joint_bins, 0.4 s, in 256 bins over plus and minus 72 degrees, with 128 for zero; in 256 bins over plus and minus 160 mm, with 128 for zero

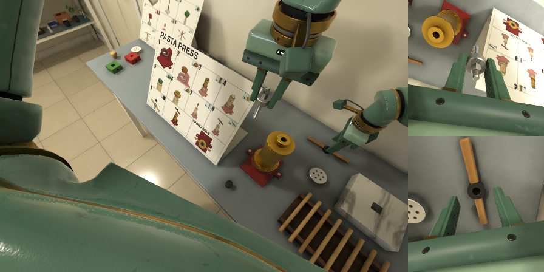R joints 88 38 -104 72 -114 82 -62, 561 -281 47, 0 0 -100, 96 -29 0, 50. L joints 130 15 -105 105 148 -93 104, 388 15 311, -1 1 -100, 12 99 1, 27. Torso joints 329. Base. Camera 131 28 549, 46 21 -86, 42 -91 0

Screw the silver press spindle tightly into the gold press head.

128 128 128 128 128 128 128 116 124 107 128 112 126 132 132 0 128 128 128 128
